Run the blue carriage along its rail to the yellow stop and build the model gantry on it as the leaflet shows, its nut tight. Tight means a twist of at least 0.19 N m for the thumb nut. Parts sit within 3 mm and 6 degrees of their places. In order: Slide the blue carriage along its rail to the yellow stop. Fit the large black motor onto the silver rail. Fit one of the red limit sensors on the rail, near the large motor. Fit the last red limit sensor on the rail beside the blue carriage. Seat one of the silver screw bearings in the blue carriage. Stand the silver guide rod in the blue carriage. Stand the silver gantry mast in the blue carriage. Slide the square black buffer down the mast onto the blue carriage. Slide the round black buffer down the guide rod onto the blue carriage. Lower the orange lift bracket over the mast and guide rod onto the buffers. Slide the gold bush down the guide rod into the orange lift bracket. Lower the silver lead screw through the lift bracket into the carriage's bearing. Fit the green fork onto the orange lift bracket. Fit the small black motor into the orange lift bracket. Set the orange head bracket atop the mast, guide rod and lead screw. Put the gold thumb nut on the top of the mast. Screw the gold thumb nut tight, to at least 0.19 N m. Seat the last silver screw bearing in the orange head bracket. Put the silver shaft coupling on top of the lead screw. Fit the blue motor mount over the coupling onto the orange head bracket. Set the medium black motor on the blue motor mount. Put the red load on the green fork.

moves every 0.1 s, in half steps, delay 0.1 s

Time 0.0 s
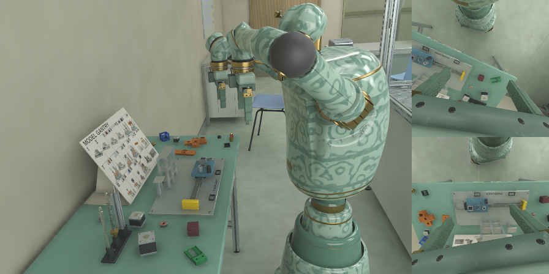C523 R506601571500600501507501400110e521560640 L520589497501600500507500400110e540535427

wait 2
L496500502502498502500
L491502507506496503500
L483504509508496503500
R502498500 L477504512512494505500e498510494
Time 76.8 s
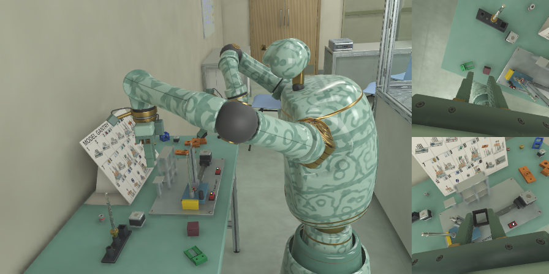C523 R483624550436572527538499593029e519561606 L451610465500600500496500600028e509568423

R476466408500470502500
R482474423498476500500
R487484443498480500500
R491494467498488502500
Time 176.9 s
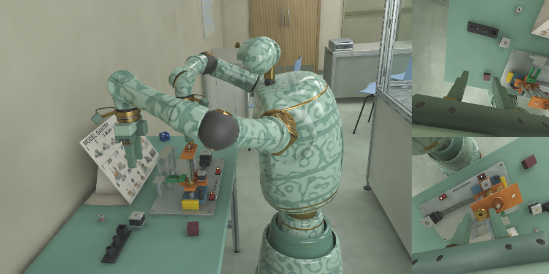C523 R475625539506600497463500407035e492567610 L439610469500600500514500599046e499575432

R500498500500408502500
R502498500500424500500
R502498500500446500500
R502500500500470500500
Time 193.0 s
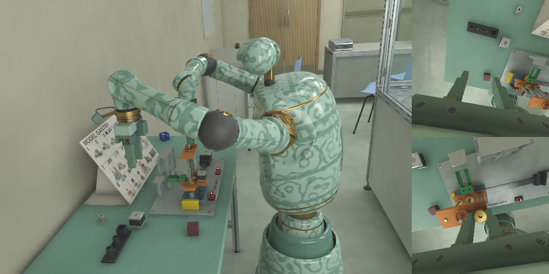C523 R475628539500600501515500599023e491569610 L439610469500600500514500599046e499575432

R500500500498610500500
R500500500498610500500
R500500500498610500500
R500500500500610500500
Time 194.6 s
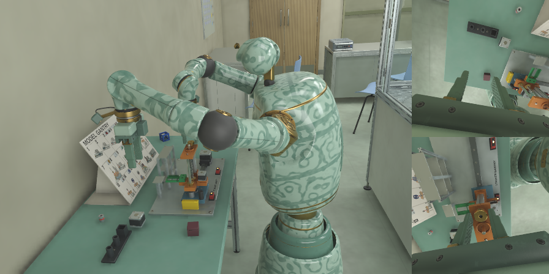C523 R475628539500600500600500503031e490571611 L439610469500600500514500599046e499575432

R500498500500390502500
R500498500500390502500
R502498500502392502500
R502498500502390502500
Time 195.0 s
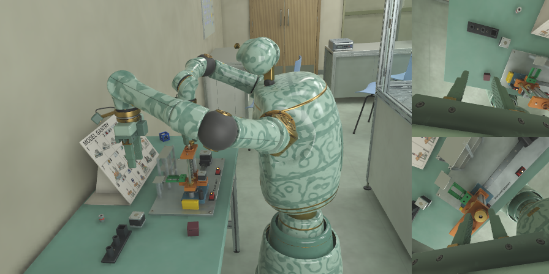C523 R475628539500600500564500577031e491570611 L439610469500600500514500599046e499575432

R502500500500390500500
R500500500500390500500
R500498502500390502500
R502498500500392502500
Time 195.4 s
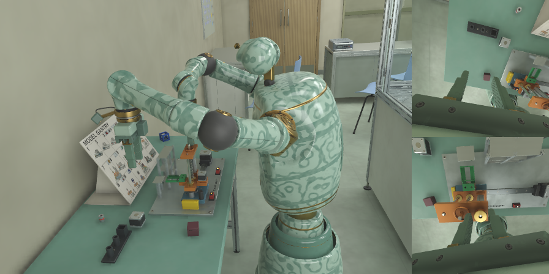C523 R475628539500600500485500599031e491569610 L439610469500600500514500599046e499575432

R502498500500390500500
R502500500500390500500
R500500500500390502500
R500498500500390502500
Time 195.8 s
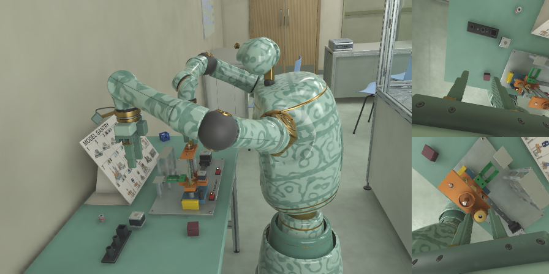C523 R475628539500600500416500555031e492568610 L439610469500600500514500599046e499575432

R502498500502390502500
R502500500502390502500
R502500500500390500500
R502498502500390500500
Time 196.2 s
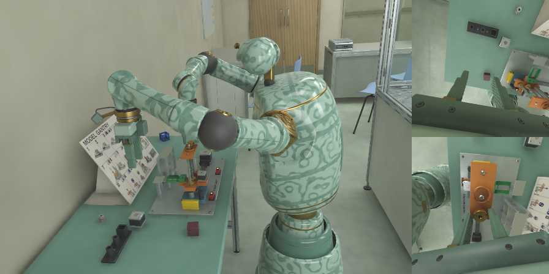C523 R475628539499600500403499474031e492567610 L439610469500600500514500599046e499575432

R500498502500390500500
R500500500502392500500
R502500500502392502500
R502498500500404502500
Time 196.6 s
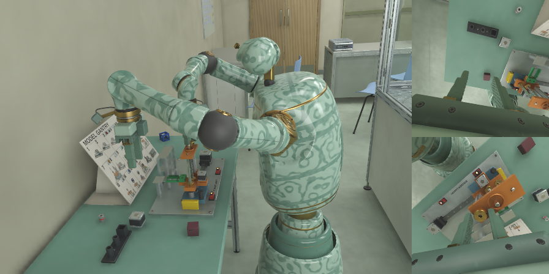C523 R475628539500600500446500416031e492567610 L439610469500600500514500599046e499575432

R500498500500422500481
R500500500500456500500
R502500500
R502500500500498500500
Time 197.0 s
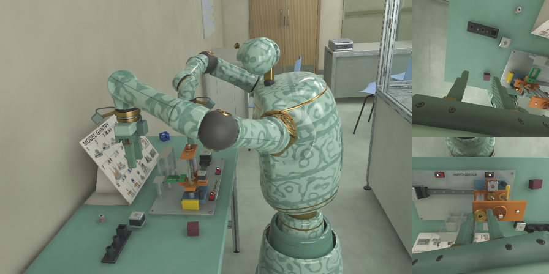C523 R475628539500600500510500401024e492567610 L439610469500600500514500599046e499575432

hold
hold
R502500500500548500500
R502500500500594500500
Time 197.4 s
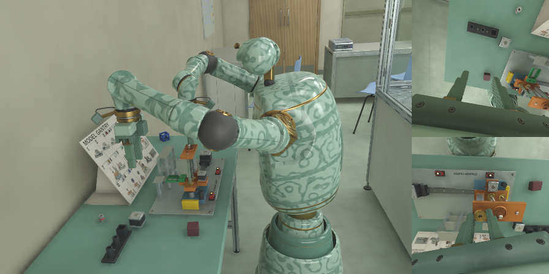C523 R475628539500600500512500401023e492567610 L439610469500600500514500599046e499575432

R502500500498608498500
R502500500498610498500
R502500500498610500500
R502500500500610500500
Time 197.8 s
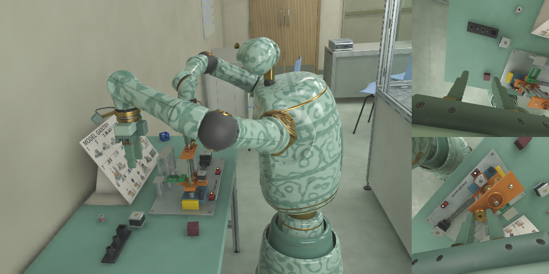C523 R475628539500600500431500428023e492567610 L439610469500600500514500599046e499575432

R500500500498610500500
R500500500498610500500
R500500500498610500500
R500500500498608500500
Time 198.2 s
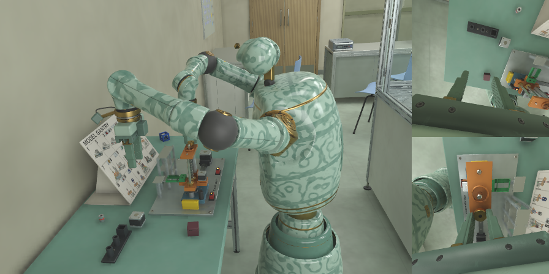C523 R475628539500600500400500504023e492567610 L439610469500600500514500599046e499575432

R500500500498610498500
R500500500500610498500
R500500500500610498500
R500500500498608500500
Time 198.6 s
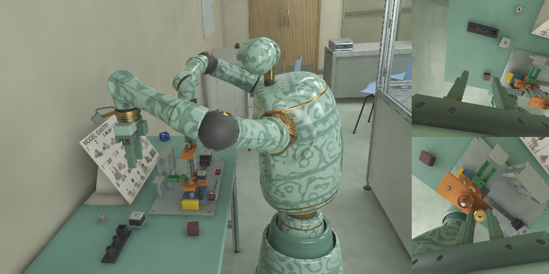C523 R475628539500600500437500577023e492567610 L439610469500600500514500599046e499575432

R500500500498610500500e494510500
R500500500498612498500
R500500500498610498500
R500500500498610500500
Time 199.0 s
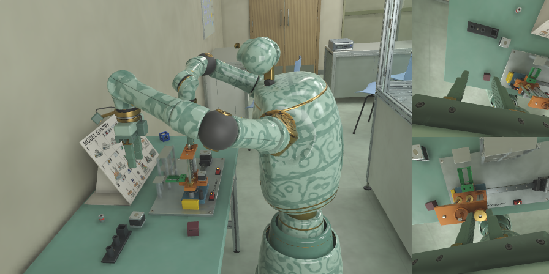C523 R475628539500600500515500599023e491569610 L439610469500600500514500599046e499575432

R500500500498610500500
R500500500498608500500
R500500500500608500500
R500500500500610500500
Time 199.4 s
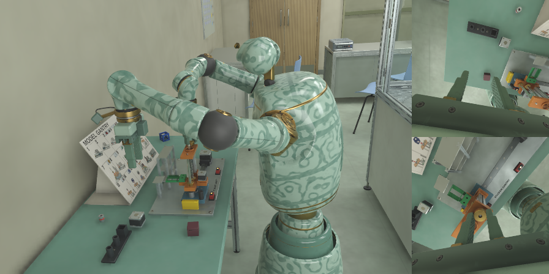C523 R475628539500600500584500555023e491569610 L439610469500600500514500599046e499575432

R500500502498610500500
R500500502498608500500
R500500502500596500500
R500500502500578498510
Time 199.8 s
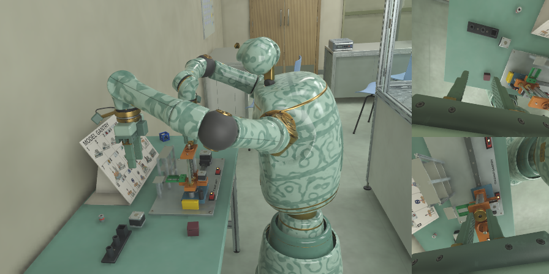C523 R475628539500600500599500484023e490570611 L439610469500600500514500599046e499575432

R500500502500544498508
R500500502500516500500
R502500500
R502498500500492500500
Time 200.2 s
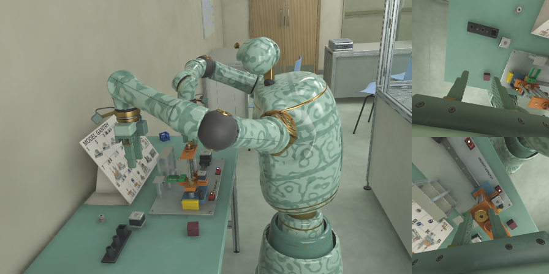C523 R475628539500600500586500449031e490571611 L439610469500600500514500599046e499575432

R502498500500452500500
R502500500500410500500
R502500500500392502500
R502498500500390502500
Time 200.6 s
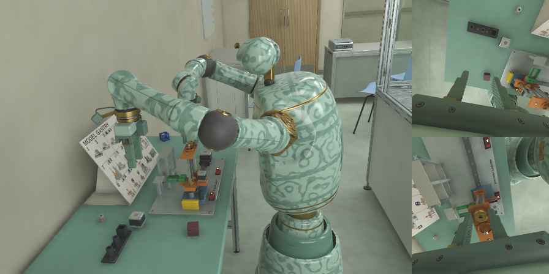C523 R475628539500600500600500493031e490571611 L439610469500600500514500599046e499575432

R502498500502392502500
R500498500502390502500
R500498500500390500500
R502500500500390500500
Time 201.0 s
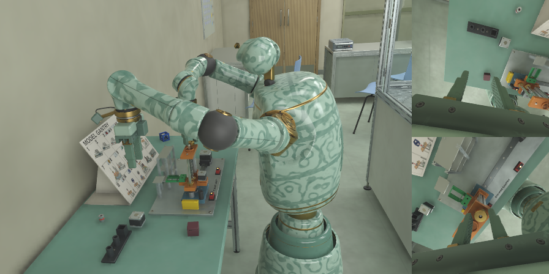C523 R475628539500600500579500561031e491569610 L439610469500600500514500599046e499575432

R502500500500390502500
R502498500500390502500
R500498500500390502500
R500500500500392500500
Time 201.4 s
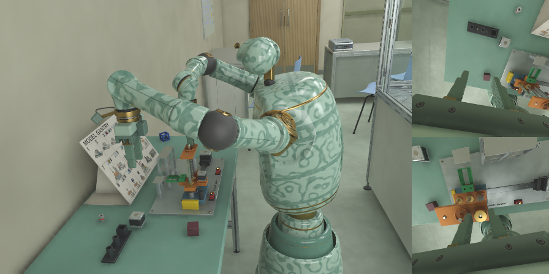C523 R475628539500600500496500600031e491568610 L439610469500600500514500599046e499575432

R502500502502390500500
R502498500502390502500
R502498500500390502500
R500498500500392500500
